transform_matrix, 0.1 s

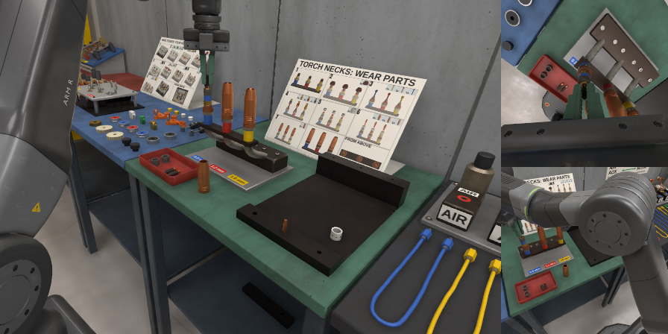R 653 238 230, 0 0 -100, 65 -76 0, 7. Base. Camera 56 -346 390, 73 52 -45, 60 -80 5
matrix: 0.762 0.648 -0.003 0.653 0.648 -0.762 0.000 0.238 -0.002 -0.002 -1.000 0.230; gripper: 0.007
base: 0.000 0.000 0.000

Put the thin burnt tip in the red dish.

matrix: 0.763 0.646 -0.003 0.650 0.646 -0.763 0.001 0.239 -0.002 -0.002 -1.000 0.238; gripper: 0.000
